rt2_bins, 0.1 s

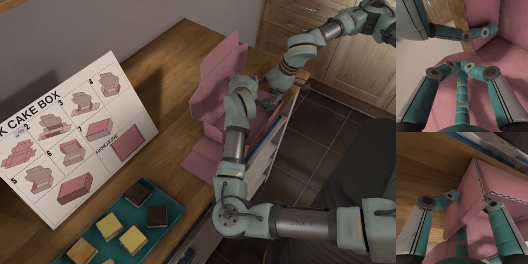R 521 -127 895, 25 14 -96, 8 98 16, 34, tips 0 -13 148, 4 8 146, -47 27 154. L 585 -78 985, 38 -83 -41, -24 34 -91, 0, tips 0 5 147, 3 -5 147, -7 -3 146. Base. Camera 246 633 1686, 37 -50 -78, -80 -61 1

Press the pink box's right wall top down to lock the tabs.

0 128 128 128 128 128 128 220 128 128 128 128 128 128 128 128 128 130 120 126 128 128 125 194 128 128 128 128 128 128 128 128 128 128 128 128
